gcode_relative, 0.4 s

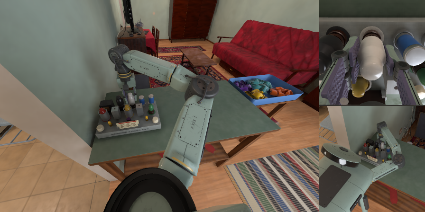R 729 64 115, 0 0 -100, 0 -100 0, 36. Base. Camera 237 -14 529, 69 -13 -71, -18 -98 0

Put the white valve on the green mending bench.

G91 G1 X-0.1 Y0.4 Z27.9 A0.0 B0.0 C0.0 S27.2
